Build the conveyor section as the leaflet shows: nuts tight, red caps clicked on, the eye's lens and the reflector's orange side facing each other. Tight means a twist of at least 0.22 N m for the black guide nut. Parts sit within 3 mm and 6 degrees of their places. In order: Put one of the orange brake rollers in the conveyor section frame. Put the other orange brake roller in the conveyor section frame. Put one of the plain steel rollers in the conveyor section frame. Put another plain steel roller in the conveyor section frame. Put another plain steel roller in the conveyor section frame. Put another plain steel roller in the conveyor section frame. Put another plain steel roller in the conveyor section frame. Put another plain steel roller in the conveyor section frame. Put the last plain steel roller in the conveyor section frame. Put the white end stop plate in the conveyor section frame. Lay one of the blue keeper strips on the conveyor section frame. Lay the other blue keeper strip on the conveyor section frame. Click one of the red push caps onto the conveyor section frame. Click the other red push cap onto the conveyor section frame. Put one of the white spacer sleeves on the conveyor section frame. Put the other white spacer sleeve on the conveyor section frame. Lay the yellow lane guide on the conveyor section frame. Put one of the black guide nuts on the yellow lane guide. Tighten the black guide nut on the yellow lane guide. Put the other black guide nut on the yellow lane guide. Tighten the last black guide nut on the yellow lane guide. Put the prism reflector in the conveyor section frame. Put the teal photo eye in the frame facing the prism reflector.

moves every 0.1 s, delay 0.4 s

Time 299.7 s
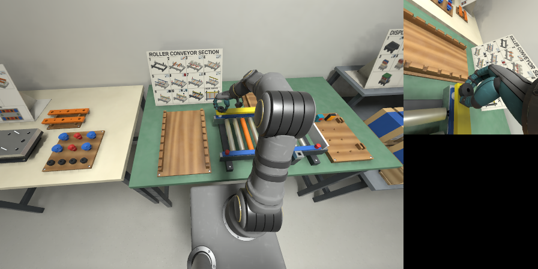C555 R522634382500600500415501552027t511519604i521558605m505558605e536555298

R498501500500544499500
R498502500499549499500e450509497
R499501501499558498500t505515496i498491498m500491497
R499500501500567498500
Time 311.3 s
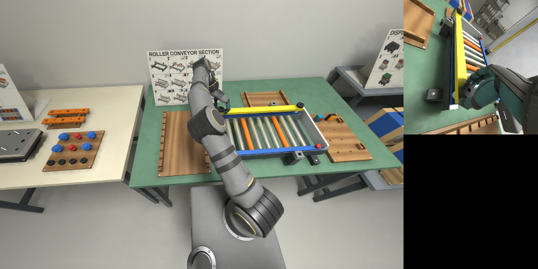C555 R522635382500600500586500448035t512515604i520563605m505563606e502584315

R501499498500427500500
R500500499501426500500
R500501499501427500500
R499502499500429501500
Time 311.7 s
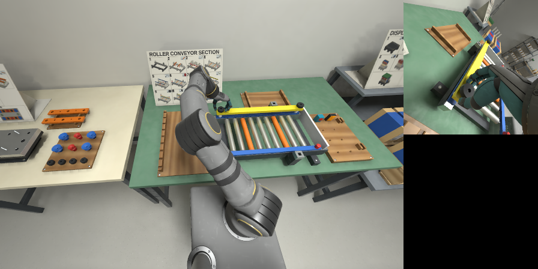C555 R522634382499600500599501513036t513515604i520563605m505564606e497573302

R500500499501435501500
R501497500501443501500
R501496501502451500500
R502496501502455500500
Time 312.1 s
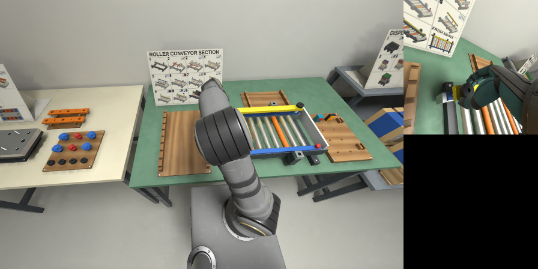C555 R522635382500600499565501576036t513515604i520564605m505564606e508557288

R501497501501454501500
R501497502500447502500
R500498503500439502500
R500497503501433503500
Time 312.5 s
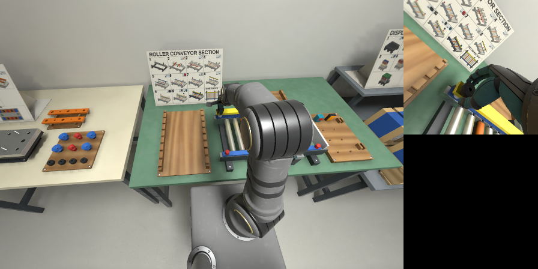C555 R522635381501600498502502600036t513515604i520564605m505564606e527550287

R500498502501429503500
R500498502501427503500
R501499501500426502500
R501499501500426502500e507546553
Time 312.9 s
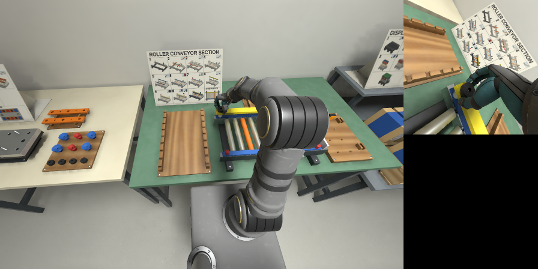C555 R522635381502600498447503585036t513515604i520564605m505564606e535552292

R502500500499427501500
R502500500499434501500
R502500500499444500500
R502500499499463500500
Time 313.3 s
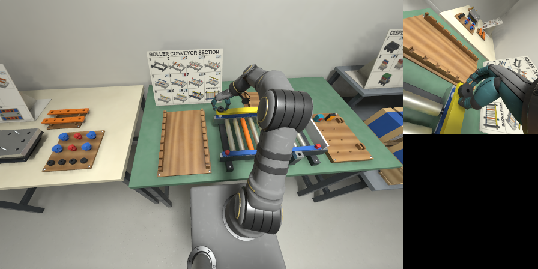C555 R522635382501600501400501509036t513515604i520564605m505564606e541560306

R501500499
hold
hold
hold
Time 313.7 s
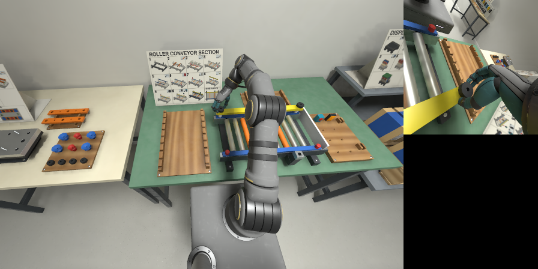C555 R522634382500600501416500445036t513515604i520564605m505564606e541576321

Rt500502500i500499500m500497500
Rt500505500i500496500m500494500
hold
Rt500505500i500496501m500494500
Rt500499500i500496500m500500499
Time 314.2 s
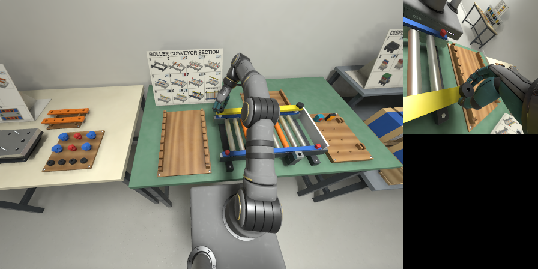C555 R522635382500600500427500432036t513515604i520564605m505564606e540581324

Rt500509498m500495498
Rt501520495i499492498m500489496
Rt503530489i498487496m500484494
R500499500500501500500
R500499500500514500500t503529489i498486496m499484494
R500499500500531500500
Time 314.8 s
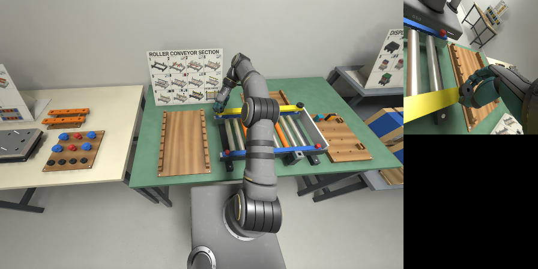C555 R522635382500600500427500432028t513519604i520559605m505559605e540581324

R500499500500550500500
R500499500500563500500
R500499500500570500500
R500499499500572500500
R500499499500573500500
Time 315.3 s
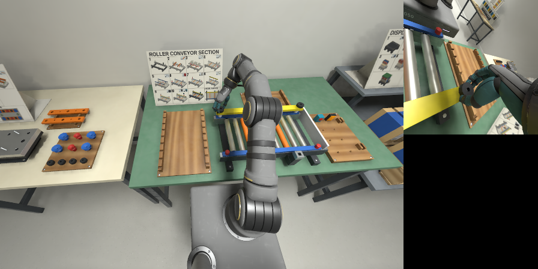C555 R522635382500600500422500437026t513520604i520559605m505558605e541577322

R500500499500573500500
R500500499500571500500
R500500499500568500500
R500500499500561500500
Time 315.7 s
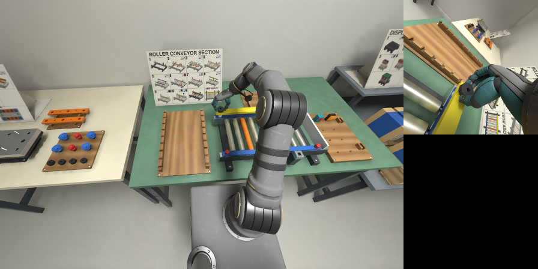C555 R522635382501600500401501513026t514520604i520558605m504557605e542562308

R499500500501553499500
R499500500501546499500
R498500500501543500500
R499501500500544500500e462504495
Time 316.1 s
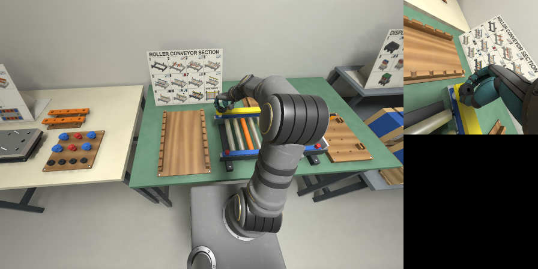C555 R522635381500600499442501582025t513520604i520558605m504558605e537552293

R499501501499550499500
R499500501499558498500
R500500501500565497500
R500500501500569497500
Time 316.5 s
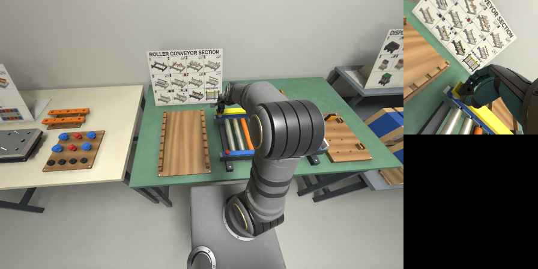C555 R522635381499600499497501600025t512521604i520559605m504558605e529550287

R500500501500567497500
R500500501500561498500
R500500501499552498500
R500500501499545499500
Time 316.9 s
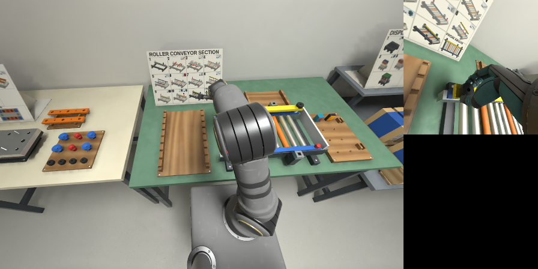C555 R522635381498600499556502583025t512521604i520559605m504558605e513554288

R500500501499540499500
R500500500499537499500
R500500500499536499500
R501500500499536500500
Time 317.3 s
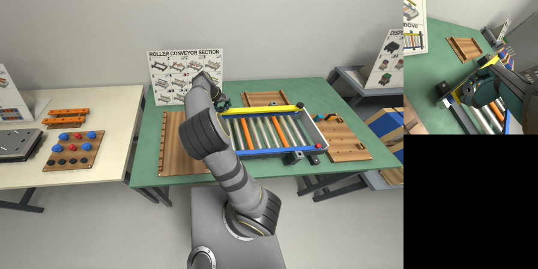C555 R522634382499600501594501533025t511521604i520559605m504558605e499566296

R501500500499536500500
R501500499499533501500t510528490i497486496
R500500499499524501500
R500500499
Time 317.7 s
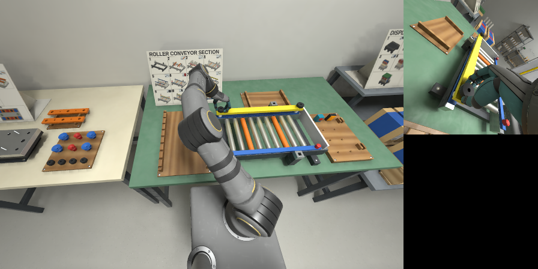C555 R522634382500600501598500482025t509521604i520558605m505559606e498576306

R500500499500505500500t512528490
hold
Rt513528489
hold
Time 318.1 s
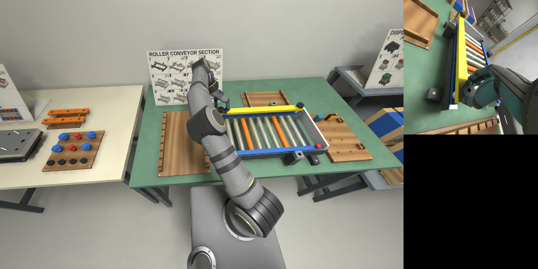C555 R522635382500600500585500447025t507521604i521558605m505559606e502583315

Rt514529489i497486495
hold
hold
Rt508517496i498492498m500491497
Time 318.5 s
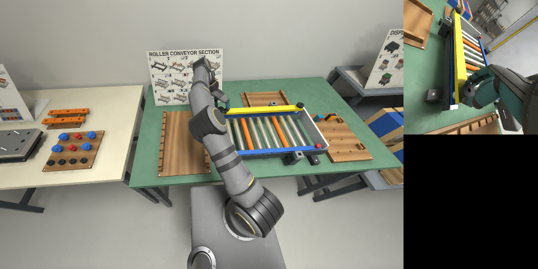C555 R522635382500600500583500444025t507521604i521558605m505559606e503584316

Rt500502500i500499500m500499500
Rt499499500i500501500m500501500
Rt500499500i500502500m500501500
R500500500t500499500i499502500m500502500
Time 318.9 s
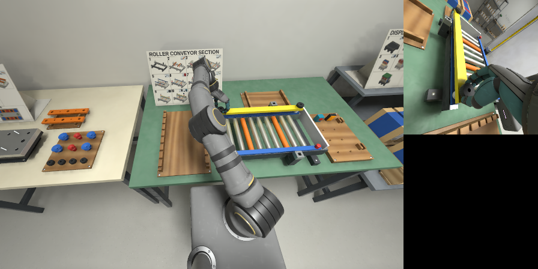C555 R522635382500600500583500444025t509521604i521558605m505559606e503584316

Rt500498500i499502500m500502500
Rt502493500i499506500m500506500
Rt503494500i499507500m500505499
Rt504496500i500504500m500502499
Rt503499500i500499500
Ri500498500
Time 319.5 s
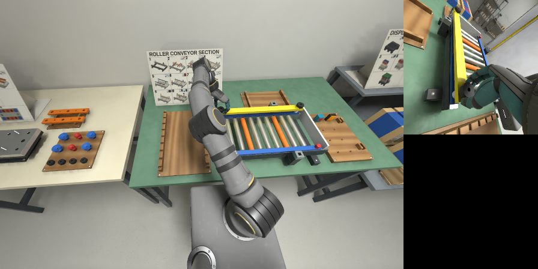C555 R522635382500600500583500444030t508518604i521561605m505562606e503584316

hold
R501495500
R501487500
R502479500500498500500
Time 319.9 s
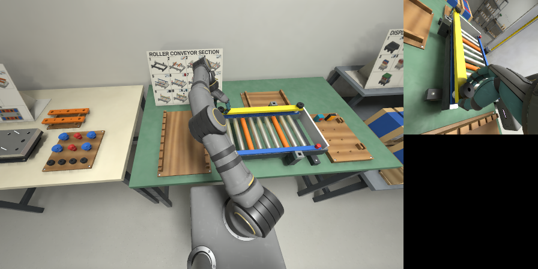C555 R522635382500600500583500444040t512513604i520566605m505565605e503584316

R505476500500494500500
R510477500500487500500
R516482500500478500500
R521486500500471500500
R524490500500466500500
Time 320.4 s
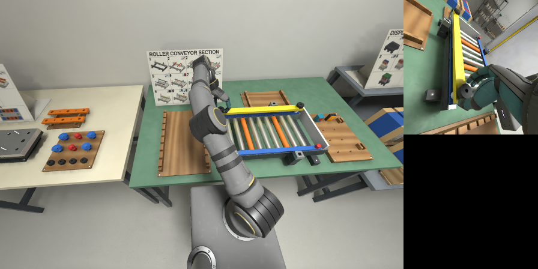C555 R522633382500600500583500444040t512513604i520565605m505565605e503583316

R526492500500464500500
R526494500500463500500
R526496500500463500500
R526497500500463500500
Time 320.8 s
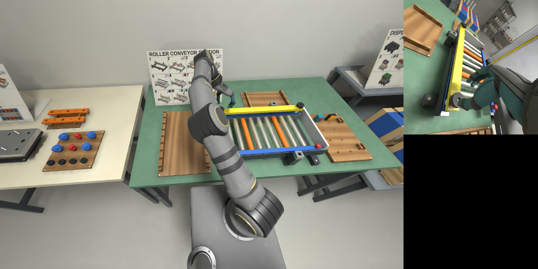C555 R526625382500600500593500462040t512513604i520565605m505565605e503577311

R526498500501464500500
R526498500501464500500
R526499500501464500500
R525500500500464500500
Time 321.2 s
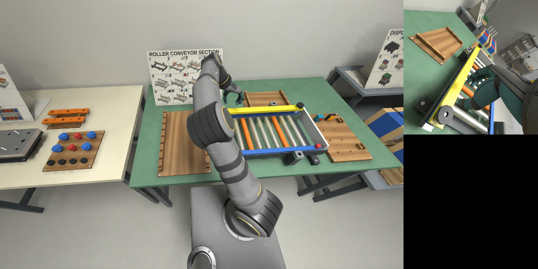C555 R535623382500600500600500503040t512513604i520565605m505565605e504566301

R525501500500464500500
R525501501500464500500
R526501501501463500500
R526502501501463500500
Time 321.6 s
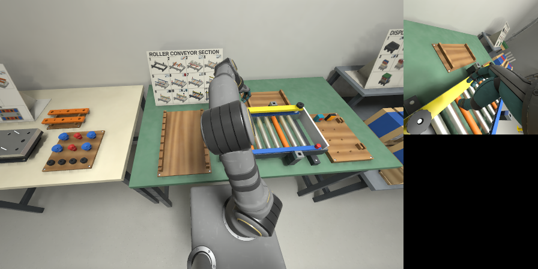C555 R542622382500600500592500539040t512513604i520565605m505565605e512557292

R526502500501463500500
R527503500500464500500
R527504500500465500500
R526506501500465500500
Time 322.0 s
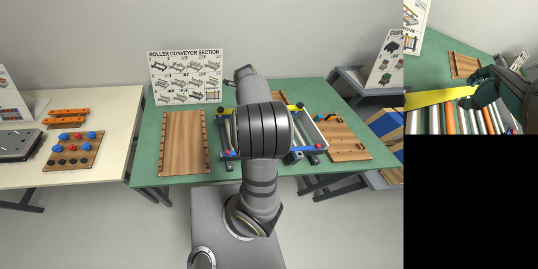C555 R551623382500600499565501576040t512513604i520565605m505565605e523551287

R522507501501469500500
R518509501501475500500
R512508501501483501500
R506506501501490501500
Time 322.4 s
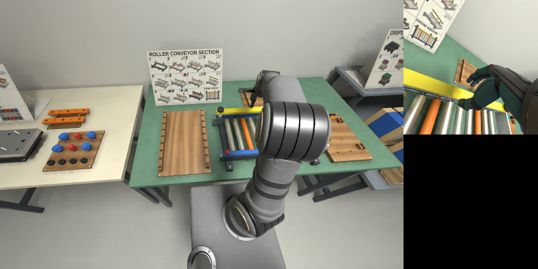C555 R559624382500600499533501594040t512513604i520565605m505565605e533550286

hold
hold
hold
hold
